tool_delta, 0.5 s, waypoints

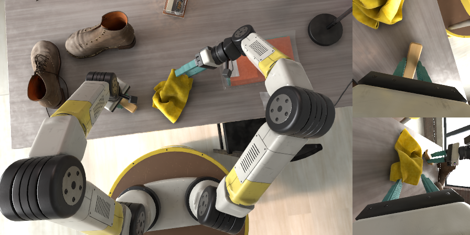R 28 881 275, -76 61 -23, -58 -80 -18, 63. L -216 917 171, 0 100 0, -55 0 -83, 33. Camera 942, 0 99 11, 100 0 0

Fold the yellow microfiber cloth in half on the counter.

R501488494494500500448 L500500501500500501467
